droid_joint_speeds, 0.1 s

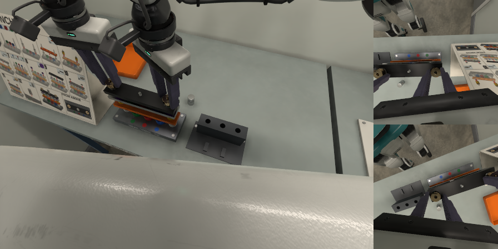R joints 104 -1 -96 88 -76 85 -50, 388 79 174, 0 -1 -100, 69 72 0, 43. L joints 118 52 -116 108 -75 82 43, 436 256 173, 0 0 -100, 15 99 0, 31. Torso joints 408. Base. Head 5 62. Camera 134 6 508, 47 4 -88, 9 -100 0

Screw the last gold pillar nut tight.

[-0.07, 0.03, 0.08, 0.03, -0.09, 0.06, -2.05, 0.66, -0.15, 0.05, 0.19, -0.01, -0.08, 0.09, -2.08, 0.83, 0.002, 0.000, 0.000, 0.00, 0.00, 0.00]
